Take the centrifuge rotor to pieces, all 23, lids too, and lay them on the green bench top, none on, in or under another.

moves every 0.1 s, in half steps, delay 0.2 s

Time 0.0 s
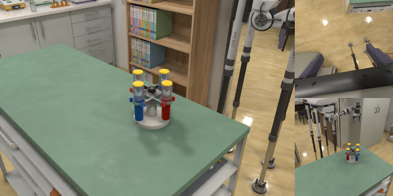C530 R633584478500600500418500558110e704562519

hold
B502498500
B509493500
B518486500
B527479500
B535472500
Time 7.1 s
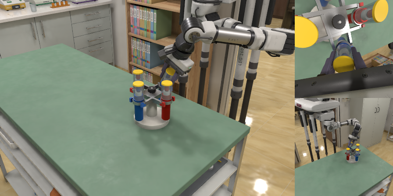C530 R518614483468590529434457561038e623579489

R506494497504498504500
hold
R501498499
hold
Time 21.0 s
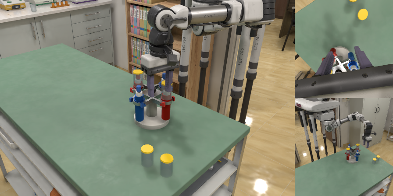C530 R511603442500600499417499444054e594549479

R520508564503478500500e535506514
R510510534503488500500e517514503
R503506511
hold
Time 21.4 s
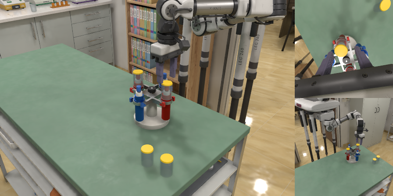C530 R517602460500600499431500427054e604547484

R500500500500500500500
hold
R500506500
R497532500
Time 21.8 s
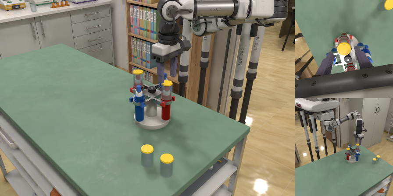C530 R517602461500600500433500426054e605549484

R497560500
R499572501
R500566500500500500460
R500542500500500500460
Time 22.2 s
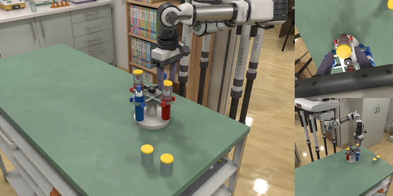C530 R517609461501600500433500426054e605551483

R500518500499500501460
R500504500500500500460
R501502499500500500461
hold
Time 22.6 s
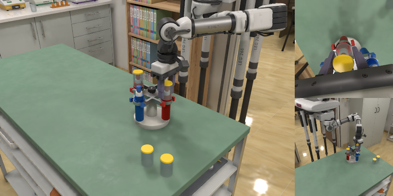C530 R517618461500600500433500426039e605556482

hold
hold
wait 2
R504498502490500510500
R507496504478500521500
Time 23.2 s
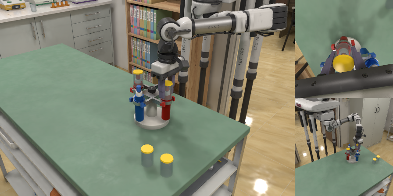C530 R517618461500600500433500426038e605556482

R508492506471500525500
R508492509471500525500
R507492507472500526500
R508492506474500525500
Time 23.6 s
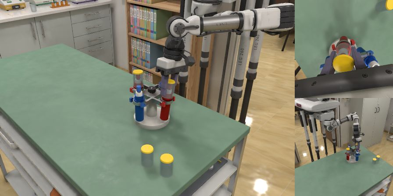C530 R518617462487598484434479428038e613556486

R507490504480500519500
R504490504488500511500
R504488504491500505500
R506490506493500504500
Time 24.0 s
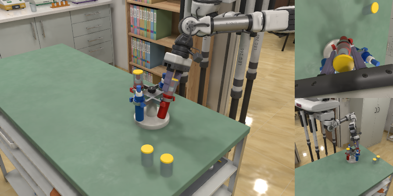C530 R519615463471590468439457433038e625560494

R507492507496500504500
R506496506497500503500
R504498504
hold
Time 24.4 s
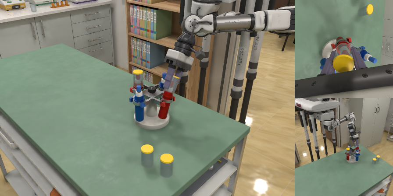C530 R520613464468588464441452435038e628561497

hold
R501498501509500495500
R500496500516500488500
R497492497520500481500
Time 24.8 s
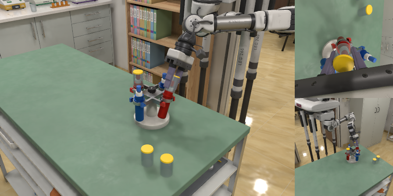C530 R520613464468587464441451435038e629561498

R494488494525500477500
R493478493528500474500
R492472491529500472500
R490462490528500474500
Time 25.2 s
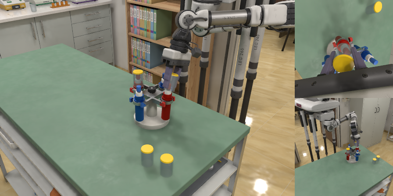C530 R520611464481596479435471429038e622555493

R485456487525500477500
R479462478517500483500
R471480467509500492500
R459510445
